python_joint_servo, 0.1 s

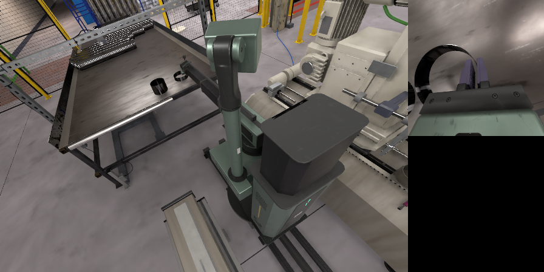R joints -1 212 223 -15 -45 -160, 1016 -21 775, 71 -17 -68, -23 -97 0, 9. Torso joints 429. Base. Camera -370 354 1525, 64 -16 -75, -45 -87 -19
arm.servo_j([-0.013, 0.212, 0.223, -0.260, -0.782, -2.789])
arm.gripper.move(0.009)
torso.move(0.429)
base.move(0.000, 0.000, 0.000)

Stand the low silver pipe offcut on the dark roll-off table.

arm.gripper.move(0.000)
torso.move(0.421)
